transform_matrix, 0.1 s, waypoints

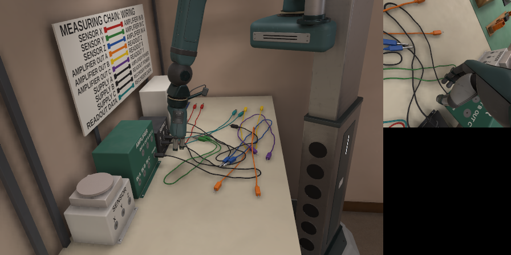R 256 444 98, 46 -29 -84, -48 71 -51, 29, tips 15 25 125, 24 68 126, 6 69 125. Base. Camera -380 1036 567, 62 -65 -44, -75 -66 -9
matrix: -0.748 -0.481 0.457 0.256 -0.637 0.713 -0.294 0.444 -0.184 -0.511 -0.840 0.098; gripper: 0.029; thumb: 0.015 0.025 0.125; index: 0.024 0.068 0.126; middle: 0.006 0.069 0.125
base: 0.000 0.000 0.000

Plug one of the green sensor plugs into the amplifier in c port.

matrix: -0.898 -0.245 0.366 0.264 -0.356 0.893 -0.276 0.384 -0.259 -0.378 -0.889 0.095
